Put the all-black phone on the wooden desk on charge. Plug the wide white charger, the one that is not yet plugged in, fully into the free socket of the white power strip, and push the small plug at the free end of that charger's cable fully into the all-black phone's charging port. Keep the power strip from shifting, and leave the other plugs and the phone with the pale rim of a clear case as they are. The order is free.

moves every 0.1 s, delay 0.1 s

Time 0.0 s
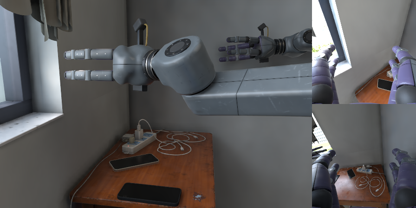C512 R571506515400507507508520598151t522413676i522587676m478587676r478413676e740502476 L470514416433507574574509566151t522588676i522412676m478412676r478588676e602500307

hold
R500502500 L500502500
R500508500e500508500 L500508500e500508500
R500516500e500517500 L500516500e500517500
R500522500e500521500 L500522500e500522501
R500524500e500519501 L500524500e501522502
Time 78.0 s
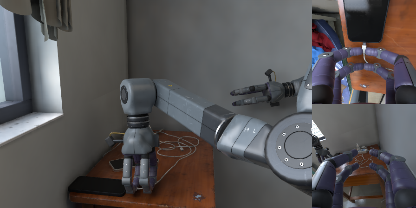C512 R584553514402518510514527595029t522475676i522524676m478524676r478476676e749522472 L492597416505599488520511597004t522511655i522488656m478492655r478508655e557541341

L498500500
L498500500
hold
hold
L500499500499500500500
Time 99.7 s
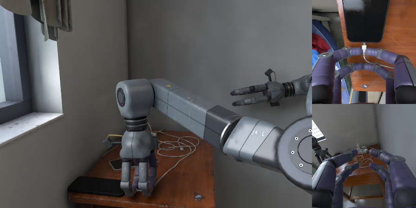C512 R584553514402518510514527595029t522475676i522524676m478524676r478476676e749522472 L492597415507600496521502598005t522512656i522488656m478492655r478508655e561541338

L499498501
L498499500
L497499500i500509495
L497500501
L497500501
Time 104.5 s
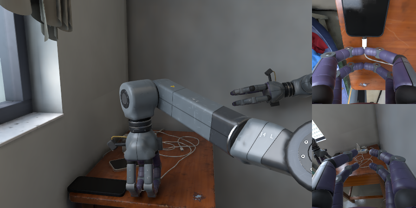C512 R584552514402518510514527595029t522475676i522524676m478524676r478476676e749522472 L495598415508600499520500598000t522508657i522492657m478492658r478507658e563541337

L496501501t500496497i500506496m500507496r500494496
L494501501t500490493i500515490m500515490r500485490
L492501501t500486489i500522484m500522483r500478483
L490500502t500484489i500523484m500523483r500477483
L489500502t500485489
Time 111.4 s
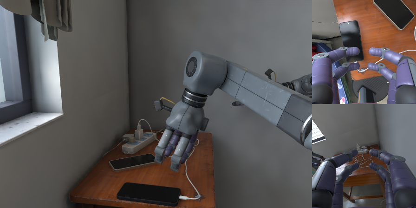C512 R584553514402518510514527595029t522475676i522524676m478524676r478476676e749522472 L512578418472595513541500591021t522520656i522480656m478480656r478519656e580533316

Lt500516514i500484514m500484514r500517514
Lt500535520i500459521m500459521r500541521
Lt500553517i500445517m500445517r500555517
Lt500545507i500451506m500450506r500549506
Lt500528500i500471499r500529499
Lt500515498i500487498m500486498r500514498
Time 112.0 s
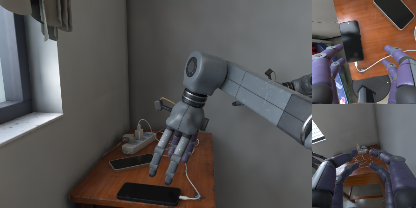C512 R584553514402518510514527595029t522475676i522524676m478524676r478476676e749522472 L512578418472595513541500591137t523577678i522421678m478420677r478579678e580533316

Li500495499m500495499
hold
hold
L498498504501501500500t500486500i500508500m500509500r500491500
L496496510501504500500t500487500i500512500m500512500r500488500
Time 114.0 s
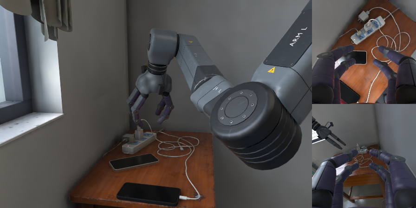C512 R584553514402518510515527595029t522475676i522524676m478524676r478476676e749522471 L493558478487591539594499534052t522541676i522470676m478471676r478532676e535530355

L490492538500514503500t500488500i500505500m500505500r500489500
L492495537498513504500t500488500i500505500m500505500r500494500
L493498537495513505500t500488500i500504500r500496500
L494500536494513505500t500498499i500506499m500506499r500494498
L494501536493513506500t500491496i500517494m500516494r500484494
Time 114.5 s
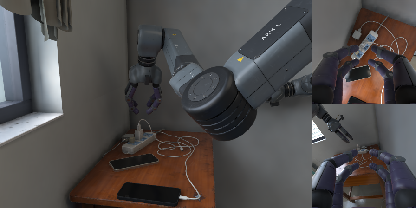C512 R584553514402518510515527595029t522475676i522524676m478524676r478476676e749522471 L489556497490593536599507510027t522525676i522478676m478479676r478521676e528525377

L494502536493512506500t500497499i500503499m500503499r500497499
L495502536493512506500t500489497i500511496m500510496r500490496
L495502536493512507500t500502502i500491503m500491503r500509503
L495502535493512507500t500501501i500499501m500499501r500502501
L495503533494511506500t500503502i500491503m500491503r500509503
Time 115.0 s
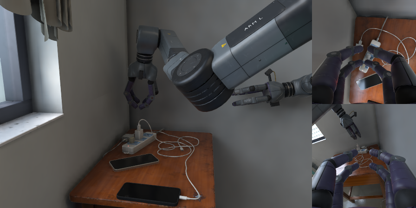C512 R584553514402518510515527595029t522475676i522524676m478524676r478476676e749522471 L486557516486596524597518485014t522519674i522486674m478486674r478514674e528517402

L495504531494510505500m500495502r500505502
L496506525495509504500t500500501
L497508518497506502500
L497512510499503500500
L497513504500502499500
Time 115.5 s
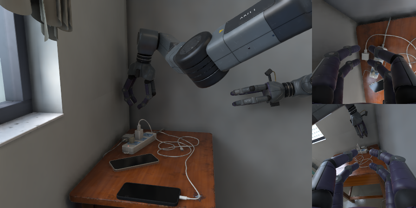C512 R584553514402518510514527595029t522475676i522524676m478524676r478476676e749522472 L483560530484597517592521468021t522520676i522480676m478480676r478520676e531509418

L497514501500501498500
L497514501500500497500
L498515501500499497500
L498514501499500498500
L497512500499500498500
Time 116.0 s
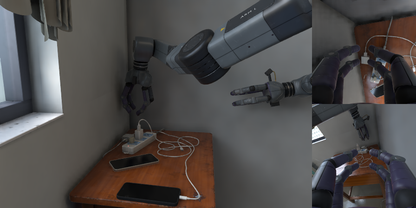C512 R584553514402518510514527595029t522475676i522524676m478524676r478476676e749522472 L482568531488598516593517467021t522520676i522480676m478480676r478520676e534508421

L498510500500500498500
L499507500
L499504500500500499500
L499502500
hold
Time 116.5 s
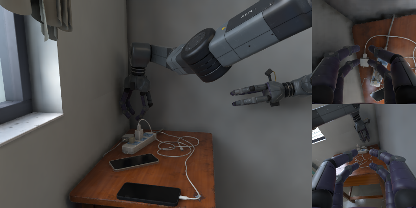C512 R584553514402518510514527595029t522475676i522524676m478524676r478476676e749522472 L481573531492598516593513466021t522520676i522480676m478480676r478520676e535507423

hold
hold
L500507498
L499514497501500501500
L497520496
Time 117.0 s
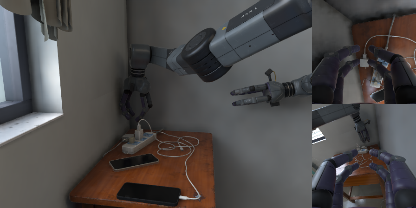C512 R584553514402518510514527595029t522475676i522524676m478524676r478476676e749522472 L480577530491598517593515466021t522520676i522480676m478480676r478520676e535508423

L496522496e500503497
L496522496500500501500
L495519496
L498516498
L498513499
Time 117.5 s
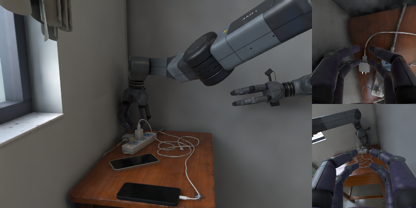C512 R584553514402518510514527595029t522475676i522524676m478524676r478476676e749522472 L478587528490598516593515467021t522520676i522480676m478481676r478520676e536510423

L499511500
L499510499500501499500
L499508500499502496500
L500506500498502494500
L500505500498502493500m500497500
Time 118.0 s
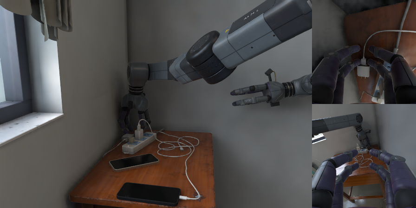C512 R584552514402518510514527595029t522475676i522524676m478524676r478476676e749522472 L479592528493599515593512465021t522520676i522480676m478482676r478520676e539507428

L499504499498502493500m500496500
Lm500495500
Lm500493501
Lm500491501r500503501
L498502497m500490501
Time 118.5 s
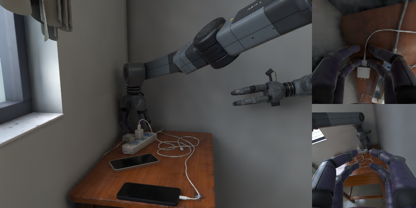C512 R584552513402518510514527595029t522475676i522524676m478524676r478476676e749522472 L479592529498599514593507464021t522520676i522480676m478485675r478518675e543500436

Lm500489502r500504502
Lm500488502
Lt500496500i500503501m500496502r500500502
Lt500496499i500504499m500502499r500498500
Lt500489496i500515494m500515494r500487495
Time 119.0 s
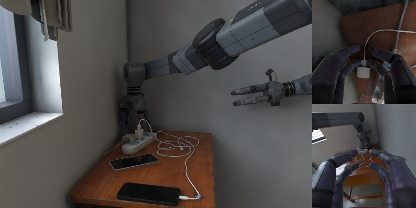C512 R584552514402518510514527595029t522475676i522524676m478524676r478476676e749522472 L479592529498599514593507464017t522518676i522482676m478484676r478518675e543501436

Lt500482492i500526488m500526488r500474489
L499502497t500482492i500526488m500527487r500471487
Lt500490495i500515493m500524488r500474488
Lt500496499i500506498m500516493r500482493
Lt500508504i500488506m500496502r500499502
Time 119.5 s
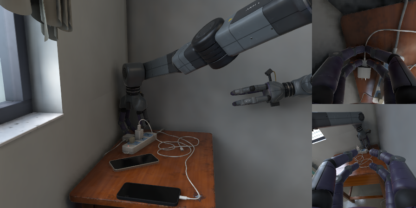C512 R584552514402518510514527595029t522475676i522524676m478524676r478476676e749522472 L479592529499599514593506463000t522509672i522495671m478488675r478517674e543500436

Lt500508504i500488505m500495502
Li500490504m500495501
hold
hold
L499501498
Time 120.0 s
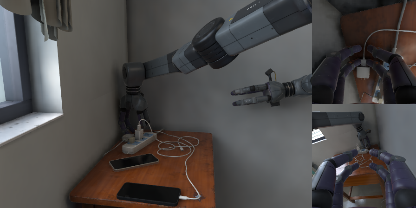C512 R584552514402518510514527595029t522475676i522524676m478524676r478476676e749522472 L479592528499599513593506463014t522516676i522484676m478483676r478515676e543500436

L498498498t500499500i500501500r500501502
L498495497
L498492497499500500500r500501501
L498489496497500501500
L499488497495499503500m500499500r500499499
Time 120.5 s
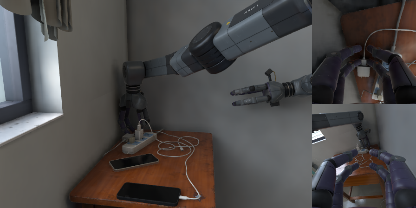C512 R584552514402518510514527595029t522475676i522524676m478524676r478476676e749522472 L479590527498599511593506463012t522515676i522484676m478484676r478517678e540503432

L501488497494498504500
L502489497493497504500
L503492497493498503500m500501500r500499499
L503494498495499503500
L501496499497499502500
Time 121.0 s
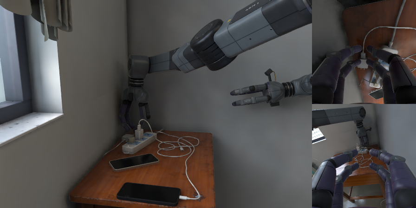C512 R584553514402518510514527595029t522475676i522524676m478524676r478476676e749522472 L479584525490600500593509466012t522515676i522484676m478484676r478515676e542501434

hold
hold
hold
L500500501503501499500t500504500i500496500m500497500r500504500
L499500501507502499500
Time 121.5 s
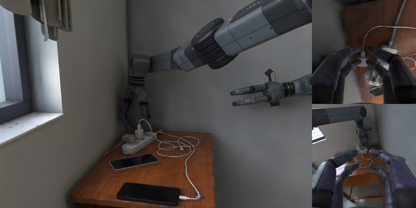C512 R584553514402518510514527595029t522475676i522524676m478524676r478476676e749522472 L480584526491600501593509465013t522516676i522484676m478483676r478516676e542501434

L497501499510503498500m500497500r500504500
L496501500511503498500
L498505500508502499500i500499500
L500510501504501499500
L500512501
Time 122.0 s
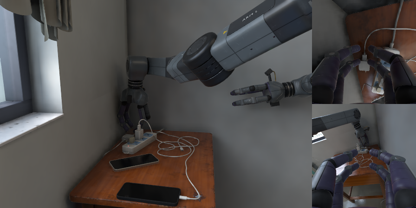C512 R584552514402518510514527595029t522475676i522524676m478524676r478476676e749522472 L479587526493599515592512463020t522519676i522480676m478481676r478520676e536510422

L500510501
L500510499
L500508499500501499500
L500507500499502497500m500499499
L500506500498502495500
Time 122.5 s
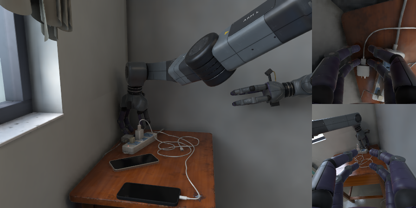C512 R584552514402518510514527595029t522475676i522524676m478524676r478476676e749522472 L479592526496599515592510462020t522519676i522480676m478482676r478519676e538509425

L500505500498502495500
L500504499498501496500
L499504499m500496501
Lm500495501r500504502
hold
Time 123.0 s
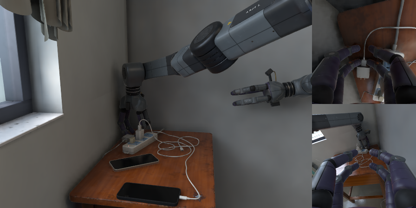C512 R584552514402518510514527595029t522475676i522524676m478524676r478476676e749522472 L479592526500599513592505461020t522519676i522480676m478483675r478517675e541503433

Lm500494501r500505502
hold
Lm500493501r500506502
Lt500496500i500504500m500500501r500500502
Lt500496499i500505499m500503499r500498500
Lt500489496i500515495m500514495r500487496
Lt500482492i500526488m500526488r500474489
Lt500482491i500525487m500528486r500472487
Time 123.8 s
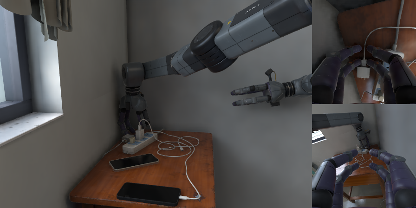C512 R584553514402518510514527595029t522475676i522524676m478524676r478476676e749522472 L479593526501599512592504460000t522509673i522493672m478486675r478515674e542502434

Lt500490496i500515493m500524489r500476490
Lt500508504i500490505m500499502r500501502
hold
Li500490504m500499501r500501502
Lr500501502
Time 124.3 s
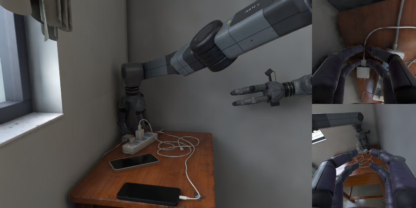C512 R584552514402518510514527595029t522475676i522524676m478524676r478476676e749522472 L479592526501599512592504460011t522515676i522485676m478484676r478515675e542502434

Lt500501500i500498500m500501500
Lt500499500i500501500m500502500r500500501
Lt500496498i500506498m500507497r500496498
Lt500492497i500511496m500512495r500491496
Lt500493497i500510496m500513495r500490496
hold
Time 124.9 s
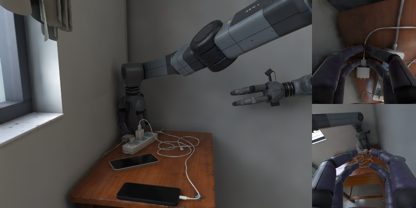C512 R584552514402518510514527595029t522475676i522524676m478524676r478476676e749522472 L479592526501599512592504460000t522509674i522492673m478484676r478515675e542502434

hold
L499502499t500502501i500497501m500505498r500497499
L499501499
L500499499
L500496498t500498500i500502500m500509497r500492498
L500493498t500496498i500505498m500512496r500489496
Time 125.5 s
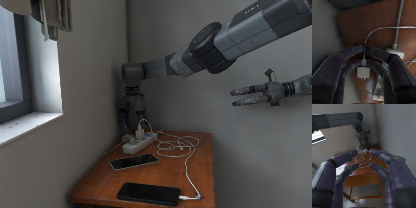C512 R584553514402518510514527595029t522475676i522524676m478524676r478476676e749522472 L479592526501599512592504460001t522511675i522490674m478485676r478515675e540504431

L500492499
L500493499t500504502i500495503m500502501r500498501
L500495499i500494503m500502500
hold
Lr500496500
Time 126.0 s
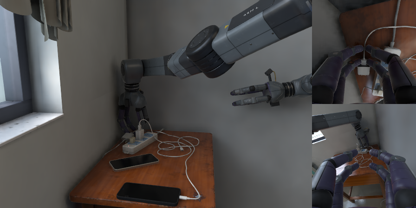C512 R584553514402518510514527595029t522475676i522524676m478524676r478476676e749522472 L479589525501599513592504460007t522513676i522487676m478484677r478516677e538505428

Lm500504499r500495499
Lm500504498r500495498
Lm500505498
Lr500495497
Lm500506498
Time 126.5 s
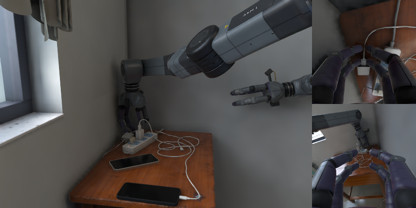C512 R584553514402518510514527595029t522475676i522524676m478524676r478476676e749522472 L479589525501599513592504460007t522513676i522487676m478484677r478515677e538505428

Lr500494498
Lm500507498r500494498
L501499499m500507497
L501498499499500501500m500508497r500493498
L501496498497500502500r500493497
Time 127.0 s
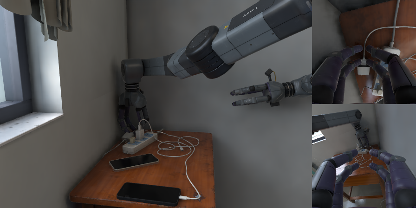C512 R584553514402518510514527595029t522475676i522524676m478524676r478476676e749522472 L479588525500599512592505460007t522513676i522487676m478485676r478515677e538506428

L501494498495500503500m500508497
L501493498494500503500r500492497
L502493498493500503500m500509497r500492497
L502494498494500504500
L501494498495499503500r500491497
